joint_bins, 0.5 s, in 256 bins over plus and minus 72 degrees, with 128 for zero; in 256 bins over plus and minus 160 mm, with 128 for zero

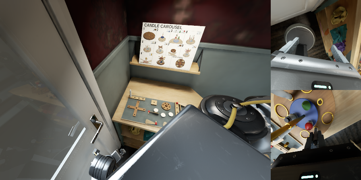R joints 83 131 -130 103 -44 -4 -47, -32 -657 92, 0 0 -100, -97 -24 0, 15. L joints -5 5 -55 122 0 -101 60, 253 -18 60, 13 -22 -97, 7 -97 23, 110. Torso joints 900. Base. Head -38 47. Camera 113 -49 746, 54 -42 -73, -62 -79 0

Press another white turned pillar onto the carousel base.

129 128 127 128 129 128 128 1 128 128 128 128 128 128 128 255 128 128 128 128 128 128
